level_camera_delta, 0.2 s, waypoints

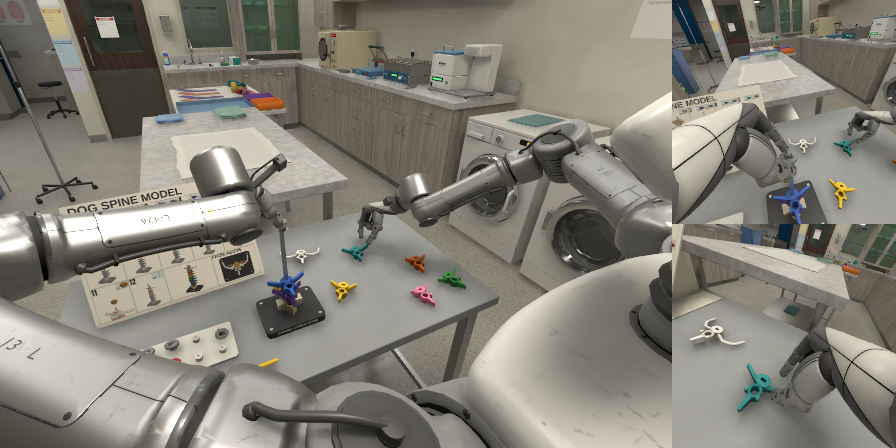R 90 577 883, -30 94 -18, -52 0 85, 11, tips 15 31 134, 16 70 135, 7 47 80, -11 43 71. L -126 365 624, 42 87 26, 48 3 -88, 9, tips 16 -33 135, 17 -69 136, 7 -47 76, -11 -45 67. Base. Camera 1394, 0 51 86, 100 0 0

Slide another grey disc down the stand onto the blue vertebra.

R499513499t500500500i500500500m500499499r500500500 L500519500500500500491t501495499i501505499m500500501r500500501 B500500500
